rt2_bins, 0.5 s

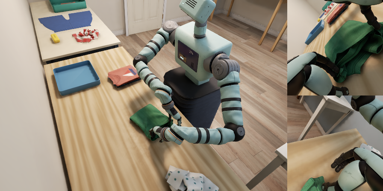R 330 228 38, 1 -4 -100, -26 97 -4, 35, tips 13 15 104, 17 63 106, 3 63 105. L 464 268 38, 2 -8 -100, -27 96 -8, 36, tips 13 -15 104, 18 -63 105, 3 -63 105. Base. Camera 784 691 851, -35 -63 -69, -88 48 1

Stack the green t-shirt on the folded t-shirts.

0 127 131 130 128 128 128 143 128 128 128 128 128 128 128 128 128 127 130 128 130 129 128 142 128 128 128 128 128 128 128 128 128 128 128 128
